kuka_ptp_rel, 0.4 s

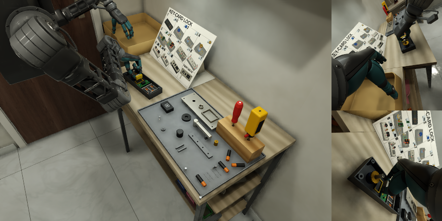R joints 29 0 -73 89 -17 -100 50, 427 61 51, 7 -43 -90, 99 15 1, 11, tips 15 29 124, 15 65 126, 7 45 63, -10 42 56. L joints 8 42 2 103 74 -86 -53, 473 336 153, 0 -1 -100, -42 91 -1, 96, tips 15 12 123, 21 -106 124, 4 -106 125, -13 -107 122. Torso joints 419. Base. Camera 33 -870 783, 37 60 -71, 85 -53 -1

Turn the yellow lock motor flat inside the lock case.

R: PTP_REL {A1 -2.99, A2 4.62, A3 4.45, A4 6.56, A5 3.72, A6 6.25, A7 2.18}
R: GRIP(0.0)
